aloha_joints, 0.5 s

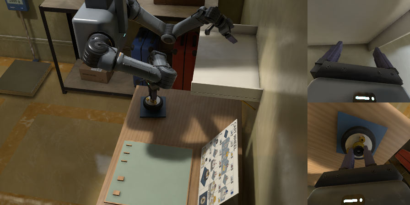R joints 68 -3 -112 102 -74 -26 160, 236 54 101, 0 0 -100, -58 81 0, 30. L joints 46 12 -18 97 -29 -108 42, 662 243 462, 59 38 -71, -22 92 31, 94. Torso joints 618. Base. Camera 529 -1406 1459, -14 71 -69, 98 18 -2
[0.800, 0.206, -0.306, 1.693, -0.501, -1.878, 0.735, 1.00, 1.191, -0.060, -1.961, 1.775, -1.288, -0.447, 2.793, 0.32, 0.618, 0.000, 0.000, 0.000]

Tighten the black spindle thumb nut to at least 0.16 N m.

[0.800, 0.206, -0.307, 1.693, -0.502, -1.878, 0.735, 1.00, 1.190, -0.060, -1.960, 1.774, -1.288, -0.446, 2.791, 0.48, 0.618, 0.000, 0.000, 0.000]
